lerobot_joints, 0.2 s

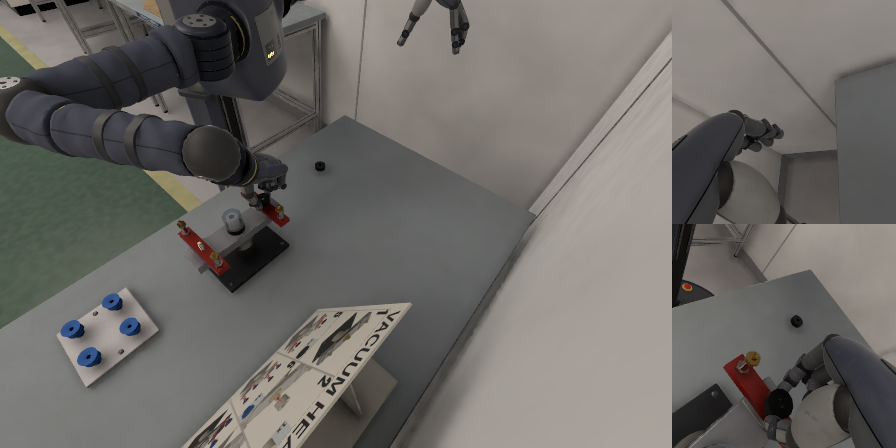R joints 85 116 -84 117 129 -85 -85, 253 -441 121, 1 0 -100, 10 99 0, 13, tips 15 27 124, 15 65 125, 6 45 62, -10 43 56, -22 42 50. L joints 111 4 -79 85 -107 98 -102, 523 -84 313, 0 0 -100, -100 0 0, 96, tips 15 12 123, 21 -106 124, 4 -106 125, -13 -107 122, -28 -104 102. Torso joints 622. Base. Camera 487 -830 587, -12 61 -78, 97 23 3
{"right_j1.pos": 84.6, "right_j2.pos": 115.7, "right_j3.pos": -84.2, "right_j4.pos": 116.6, "right_j5.pos": 129.2, "right_j6.pos": -85.4, "right_j7.pos": -84.8, "right_grip.pos": 13, "right_thumb_x.pos": 14.7, "right_thumb_y.pos": 27.5, "right_thumb_z.pos": 124.3, "right_index_x.pos": 14.9, "right_index_y.pos": 65.2, "right_index_z.pos": 125.4, "right_middle_x.pos": 6.2, "right_middle_y.pos": 45.5, "right_middle_z.pos": 62.5, "right_ring_x.pos": -10.4, "right_ring_y.pos": 42.7, "right_ring_z.pos": 55.9, "right_little_x.pos": -22.1, "right_little_y.pos": 42.0, "right_little_z.pos": 50.4, "left_j1.pos": 111.4, "left_j2.pos": 4.0, "left_j3.pos": -78.6, "left_j4.pos": 84.7, "left_j5.pos": -106.6, "left_j6.pos": 98.4, "left_j7.pos": -102.0, "left_grip.pos": 100, "left_thumb_x.pos": 15.1, "left_thumb_y.pos": 12.0, "left_thumb_z.pos": 123.1, "left_index_x.pos": 21.1, "left_index_y.pos": -105.7, "left_index_z.pos": 124.2, "left_middle_x.pos": 4.0, "left_middle_y.pos": -106.2, "left_middle_z.pos": 125.3, "left_ring_x.pos": -12.6, "left_ring_y.pos": -106.9, "left_ring_z.pos": 121.5, "left_little_x.pos": -28.1, "left_little_y.pos": -104.4, "left_little_z.pos": 102.2, "t1.pos": 622.2, "forward.pos": 0.0, "left.pos": 0.0, "turn_left.pos": 0.0}

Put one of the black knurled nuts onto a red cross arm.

{"right_j1.pos": 84.6, "right_j2.pos": 115.6, "right_j3.pos": -84.3, "right_j4.pos": 116.5, "right_j5.pos": 129.2, "right_j6.pos": -85.3, "right_j7.pos": -84.9, "right_grip.pos": 0, "right_thumb_x.pos": 15.2, "right_thumb_y.pos": 31.6, "right_thumb_z.pos": 123.3, "right_index_x.pos": 15.9, "right_index_y.pos": 61.4, "right_index_z.pos": 124.4, "right_middle_x.pos": 6.2, "right_middle_y.pos": 45.5, "right_middle_z.pos": 64.0, "right_ring_x.pos": -10.4, "right_ring_y.pos": 42.7, "right_ring_z.pos": 56.9, "right_little_x.pos": -22.1, "right_little_y.pos": 42.0, "right_little_z.pos": 51.4, "left_j1.pos": 111.4, "left_j2.pos": 3.9, "left_j3.pos": -78.6, "left_j4.pos": 84.7, "left_j5.pos": -106.6, "left_j6.pos": 98.4, "left_j7.pos": -102.0, "left_grip.pos": 100, "left_thumb_x.pos": 15.0, "left_thumb_y.pos": 12.0, "left_thumb_z.pos": 123.1, "left_index_x.pos": 21.1, "left_index_y.pos": -105.7, "left_index_z.pos": 124.2, "left_middle_x.pos": 3.9, "left_middle_y.pos": -106.2, "left_middle_z.pos": 125.3, "left_ring_x.pos": -12.6, "left_ring_y.pos": -106.9, "left_ring_z.pos": 121.5, "left_little_x.pos": -28.2, "left_little_y.pos": -104.4, "left_little_z.pos": 102.2, "t1.pos": 622.2, "forward.pos": 0.0, "left.pos": 0.0, "turn_left.pos": 0.0}
